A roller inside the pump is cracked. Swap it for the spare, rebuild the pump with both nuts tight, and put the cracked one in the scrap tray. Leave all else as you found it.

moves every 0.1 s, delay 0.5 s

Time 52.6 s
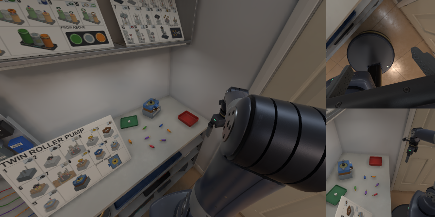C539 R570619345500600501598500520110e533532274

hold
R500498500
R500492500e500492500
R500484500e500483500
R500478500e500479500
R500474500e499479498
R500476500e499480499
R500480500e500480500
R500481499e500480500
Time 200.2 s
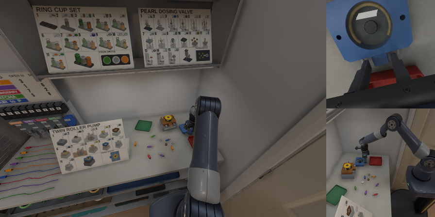C539 R556690405500600500595500531038e544575342

R500499499501500500462
hold
hold
hold
R500491500
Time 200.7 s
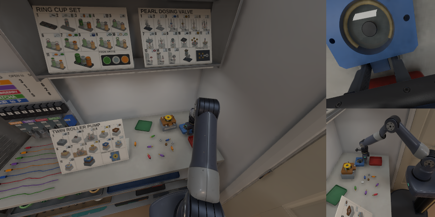C539 R556694404500600500595500531038e545577343

R500475500
R500458500
R500445499
R497441499
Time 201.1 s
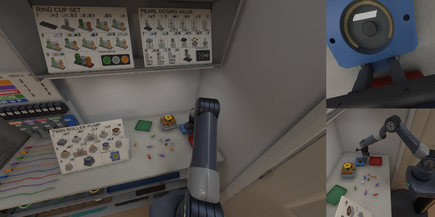C539 R556694404500600500595500531029e545577343

R491444501
R477453505500501499500
R461468509
R449482511
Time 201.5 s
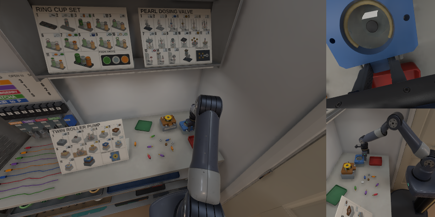C539 R556677405500600500595500531029e543568337

R444492512
R444497512
R446499512
R455502510
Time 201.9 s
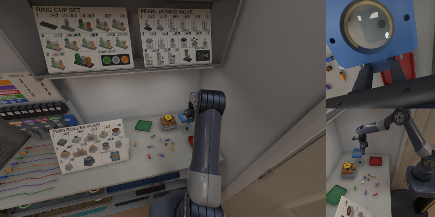C539 R546658407501600500595499530029e537560332

R470510506
R486510503
R496505501
hold
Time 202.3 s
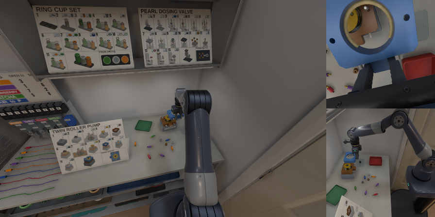C539 R522656412501600500595499530029e526563335

hold
hold
R500500499
R500502499
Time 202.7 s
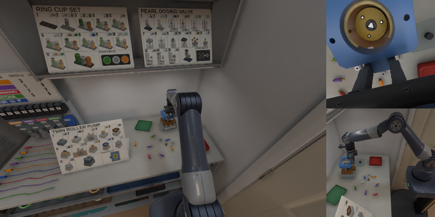C539 R513660414501600500595499530029e522566337

R500503499501500501500
R501503499
R501503499
R500504499
R500503499
hold
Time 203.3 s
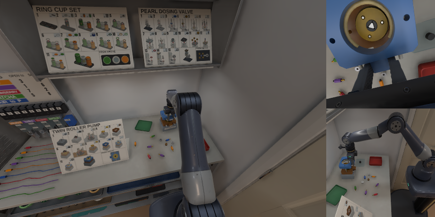C539 R513661414500600500595500530029e522567337

hold
hold
R501508500
R501517500
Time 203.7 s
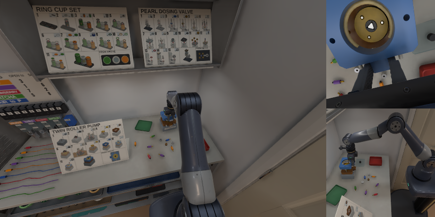C539 R513663414500600500595500530029e522567338

R500518499
R500514499
R500511499
R501507499
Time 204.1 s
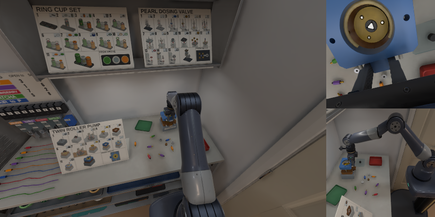C539 R513665414500600500595500530029e522568339

R500503499
hold
hold
R501499499
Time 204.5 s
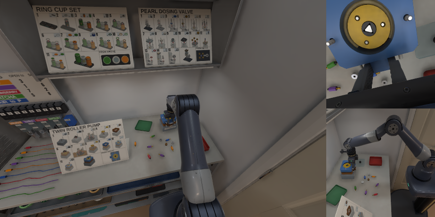C539 R513672414500600500595500530029e521571341

hold
R501499499501500500500
hold
R500498499500500500500
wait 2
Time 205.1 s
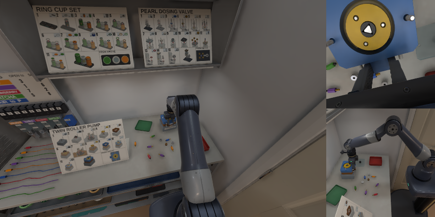C539 R513673414499600500595500530029e521571341

hold
R501499500500500500510
R501499500500500500509
hold
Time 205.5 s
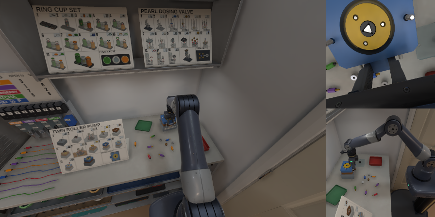C539 R513673414499600500595500530029e521571341

hold
R500496499
R500483499
R503471499
R513469500
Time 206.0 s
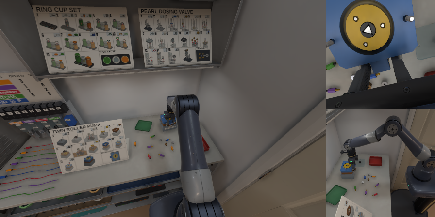C539 R513673414500600500595500530039e521571341

R526480501
R538502504
R546523505
R548531504
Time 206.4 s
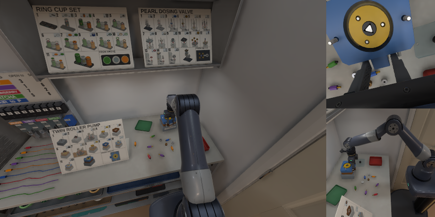C539 R513666414500600500595500530038e522568339

R549532504
R547532504
R542532504
R527528502
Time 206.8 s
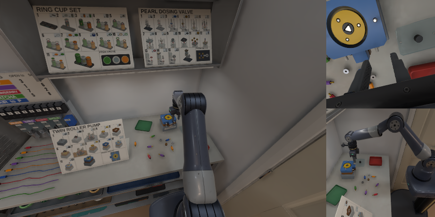C539 R528666416499600500595501530038e529569340

R513523500
R504512499
R501503499
hold
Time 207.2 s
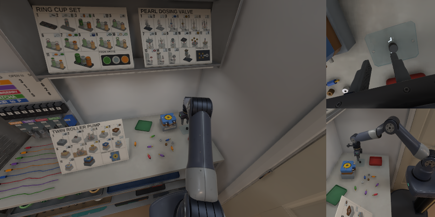C539 R549681418499600500595501530038e540579345

hold
R500505500500500500494
R500511500
R500516500
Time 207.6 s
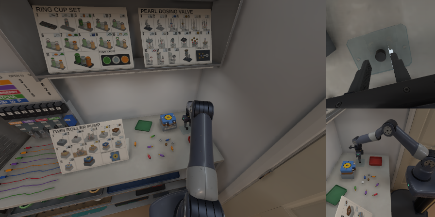C539 R552687419500600500595500530038e542583347

R500516499
R500510499
R500503499
hold
hold
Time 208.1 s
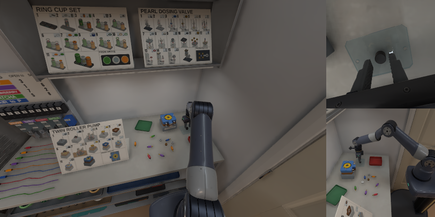C539 R552691419500600500595500530032e542586349

R500499499500500500481
hold
hold
hold
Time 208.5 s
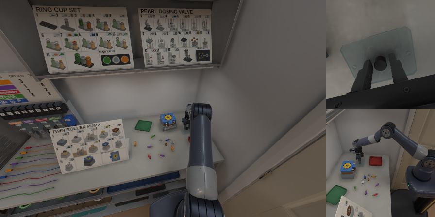C539 R552695419500600500595500530032e542588349

hold
hold
R500490499501500499490
R500475499
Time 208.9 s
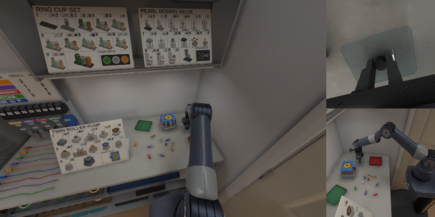C539 R552694419500600500595500530021e542588349

R500458499500500500500
R500447499
R497442500
R491443501
R478453504
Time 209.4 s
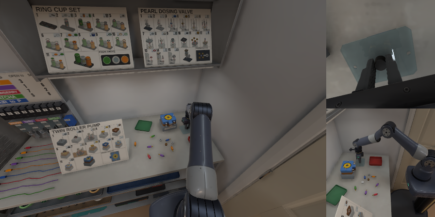C539 R552690419501600501595499530021e542584348

R461467508
R449481511
R444491512
R444497512
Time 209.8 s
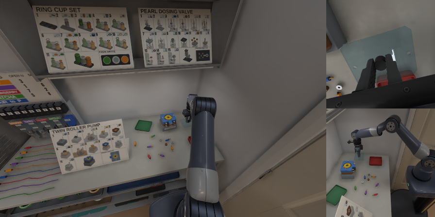C539 R550666419500600501595500530020e540573342

R444499513
R454503510
R470509506
R484510503
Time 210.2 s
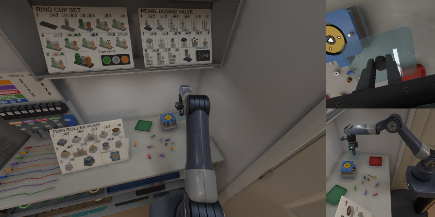C539 R530656424500600500595500530020e530573342

R494505501
hold
hold
hold
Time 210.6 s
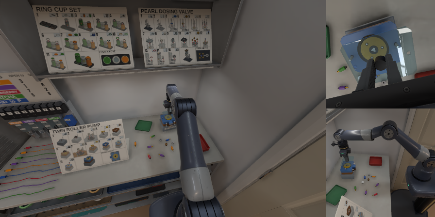C539 R510658428500600500595500530020e520580346

R501500499
R502503499
R502504499
R501504499
R500504499
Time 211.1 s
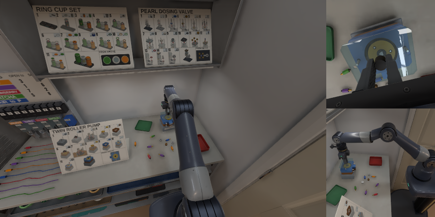C539 R508659429500600500595500530020e519581347

R500505499
R501505499
R501504499
R501504499
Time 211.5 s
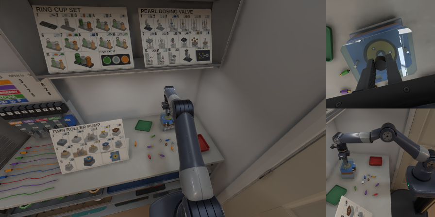C539 R509661429500600500595500530020e519582347

R500504499
R500504499
R500504499
R501503499
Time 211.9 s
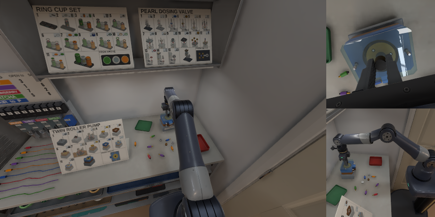C539 R509664429500600500595500530020e519583347

hold
hold
R501501499500500499511
hold
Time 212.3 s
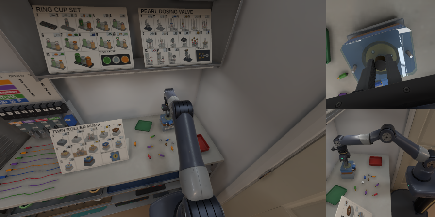C539 R509666429500600500595500530021e519583348

hold
hold
R500490499
R499474497
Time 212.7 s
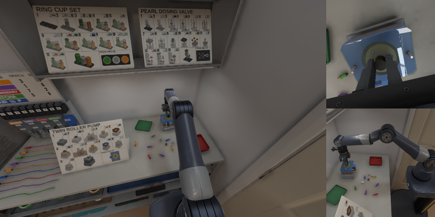C539 R509666429500600500595500530024e519584348

R494471484501501500500
R486481463501502500500
R481499450500503500500
R481517450499503500500
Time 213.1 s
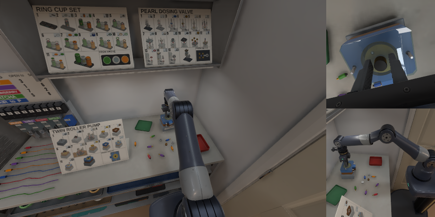C539 R509665429500600500595500530031e519583347

R482531453499503500500
R484537456500503500500
R485540459500503500500
R486541463500503500500
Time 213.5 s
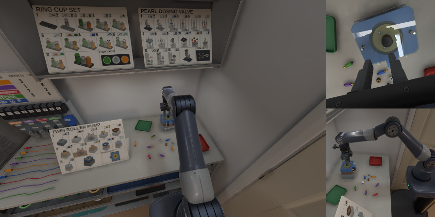C539 R503658416500600501596499527031e517567337

R489538471500503501500
R494532482
R498521492
R500508497
